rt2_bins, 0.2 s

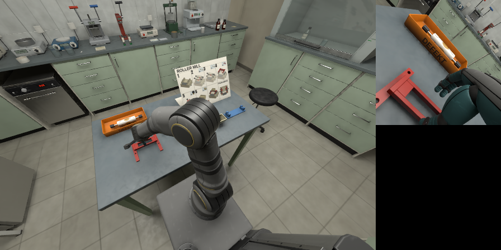R 470 148 51, 0 0 -100, 100 -2 0, 49, tips 12 8 104, 17 70 105, 3 71 105. Base. Head -29 50. Camera 7 121 642, 56 -32 -76, -49 -87 0

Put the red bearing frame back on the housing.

0 129 127 118 129 130 130 99 128 128 128 128 128 128 128 128 128 128 128 128 128 128
